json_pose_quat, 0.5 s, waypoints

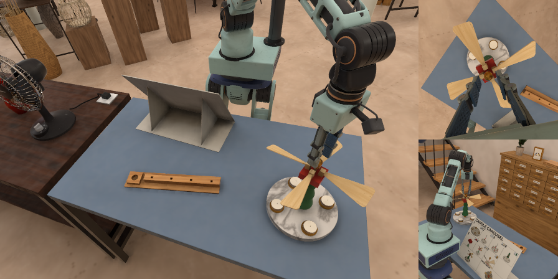R 527 355 279, 1 0 -100, 82 -57 0, 38. Base. Camera 971 266 771, -62 -29 -73, -34 94 -9
{"arm": {"position": [0.527, 0.355, 0.279], "rotation": [0.001, 0.885, 0.466, 0.004], "gripper": 0.038}, "base": [0.000, 0.000, 0.000]}

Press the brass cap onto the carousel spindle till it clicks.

{"arm": {"position": [0.477, 0.319, 0.357], "gripper": 0.060}}
